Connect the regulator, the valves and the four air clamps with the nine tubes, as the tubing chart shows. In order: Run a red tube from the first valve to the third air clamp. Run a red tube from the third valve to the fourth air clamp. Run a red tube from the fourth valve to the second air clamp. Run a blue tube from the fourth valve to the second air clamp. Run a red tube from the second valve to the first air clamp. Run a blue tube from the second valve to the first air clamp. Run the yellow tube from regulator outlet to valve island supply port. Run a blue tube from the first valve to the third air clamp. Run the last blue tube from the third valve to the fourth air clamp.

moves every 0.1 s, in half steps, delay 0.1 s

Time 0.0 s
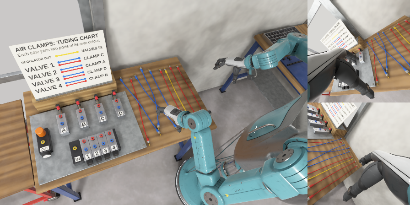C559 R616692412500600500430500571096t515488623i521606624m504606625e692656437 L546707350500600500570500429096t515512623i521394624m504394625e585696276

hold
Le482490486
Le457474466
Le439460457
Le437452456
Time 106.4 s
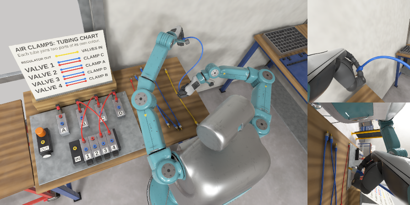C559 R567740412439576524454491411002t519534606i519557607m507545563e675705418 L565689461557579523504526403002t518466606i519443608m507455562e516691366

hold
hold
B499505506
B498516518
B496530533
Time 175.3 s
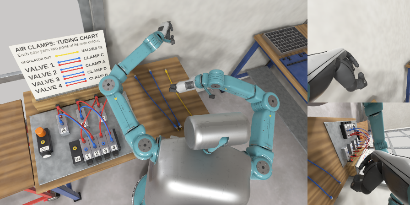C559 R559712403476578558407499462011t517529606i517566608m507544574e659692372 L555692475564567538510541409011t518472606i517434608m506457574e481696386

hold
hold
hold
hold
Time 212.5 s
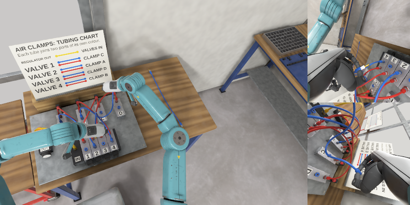C559 R477716391504586550400503502002t519535606i518558607m507545563e544693319 L461717336487589543401493484001t518465606i520443607m507455563e378685293

B488565456
B488562458
B489558460
B489555462
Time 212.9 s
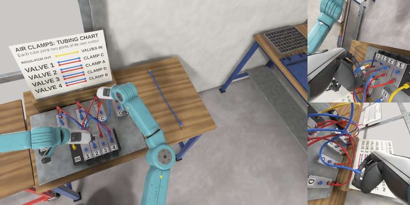C559 R473716382511586549401503515002t518535606i518558607m507545563e529693302 L450717330493589545400493497001t518465606i520443607m507455563e362685298

B490551465
B491547468
B491542472
R502500501 B492537475
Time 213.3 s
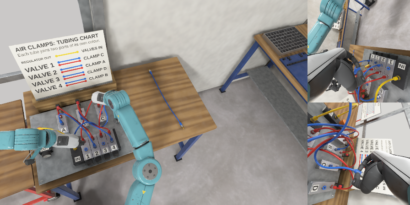C559 R469716376515586548403504525002t518535606i518558607m507545563e517693291 L441717327497589545400493507001t518465606i520443607m507455563e350685303

B493532478
B494527482
B496521486
Lt502491497 B497514490
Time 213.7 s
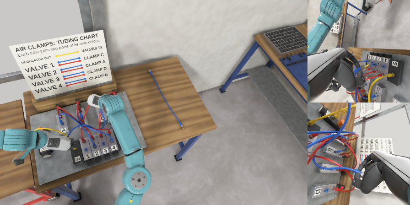C559 R467716373518586547405504530002t518535606i518558607m507545563e509693285 L436717325500589545401493512001t518465606i520443607m507455563e343685307

B498508494
hold
hold
hold
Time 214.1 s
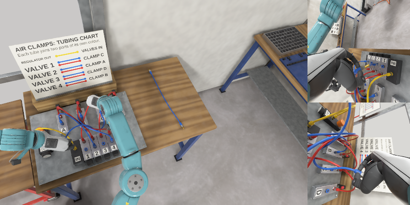C559 R467716373518586547405504530002t518535606i518558607m507545563e508693284 L436717325500589545401493513001t518465606i520443607m507455563e342685307

hold
hold
R504498502494508512500t500506498 L502504501505500498500
R509498505488518523500 L506510501510498498500
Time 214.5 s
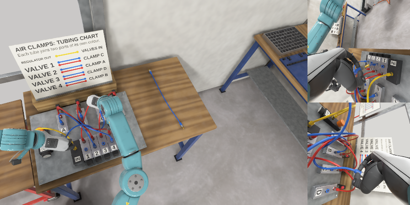C559 R467716373516588545405501532002t518535606i518558607m507545563e508693284 L436717325500589546401494513001t518465606i520443607m507455563e342685307

R512498506485522528500 L508514502512498499500
R512496506487520529500 L509512500513498497500
R511498505487520529500 L507512499513498497500
R511498505485522528500 L507512499513498497500
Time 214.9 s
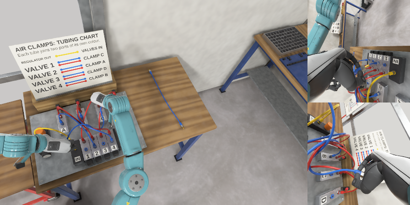C559 R469716374501594533414484549002t518535606i518558607m507545563e508695284 L438720326500583555401494510001t518465606i520443607m507455563e343686308

R512498506485522528500 L506512501513498497500
R512498506485520528500 L506512501512500499500
R512498506487520529500 L506512501512500499500
R511498505487522529500 L508512502513498497500
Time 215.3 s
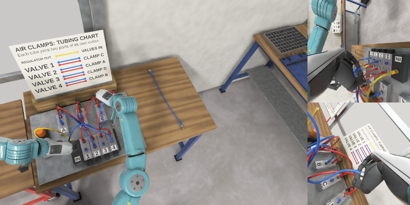C559 R471715375485596524427473563002t518534606i518558607m507545563e509697284 L439722326501578562401494509001t518465606i520443607m507455563e344686308

R512500506485522528500 L508512502513498497500
R511500505484520530500 L506512501513498497500
R511500505485520528500 L506512501512498499500
R512500504485522528500 L509512500512498499500
